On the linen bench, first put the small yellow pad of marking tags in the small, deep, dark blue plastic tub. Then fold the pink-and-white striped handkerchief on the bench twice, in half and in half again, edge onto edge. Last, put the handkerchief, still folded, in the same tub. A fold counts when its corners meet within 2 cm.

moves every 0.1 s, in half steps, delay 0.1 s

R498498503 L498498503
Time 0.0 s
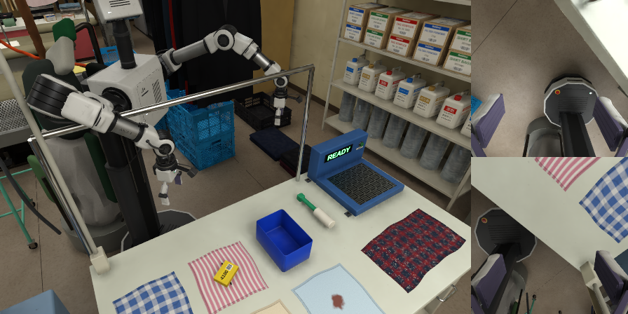C537 R438687443500600500474500403096e379583426 L549695583500600500474500403096e485597601

R502484497497500501500
R511462491493498503500
R523432484491498503500
R531408482489498505500
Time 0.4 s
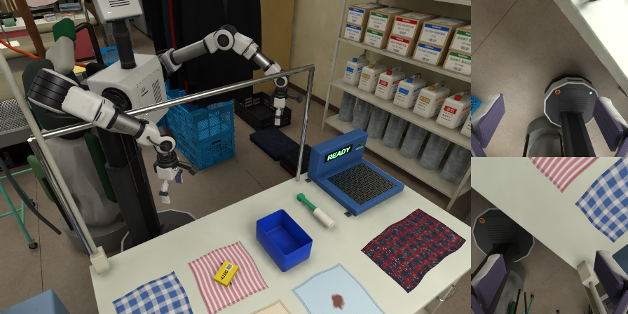C537 R440683441499600498475497403096e379580428 L549694583500600500474500403096e485597601

R536392486489500505500
R537386491489500505500
R536386500492502502500
R535384509494502501500
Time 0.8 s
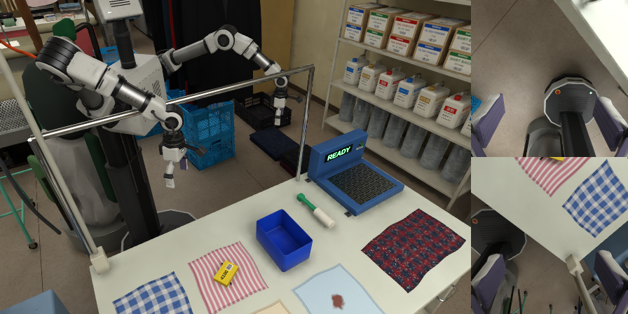C537 R447662438496599490475489404096e383565442 L549695583500600500474500403096e485597601

R534386518496502499500
R532388524497502498500
R533392534
R533392544503502499500
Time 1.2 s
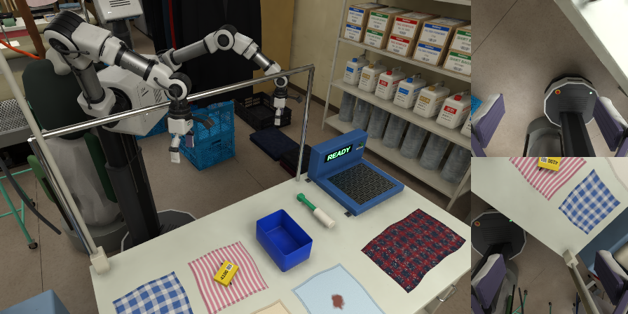C537 R454640442496599487473487405096e384554459 L549695583500600500474500403096e485597601

R532398556504500501500
R534402564506500502500
R532408570509498501500
R532412575510496500500
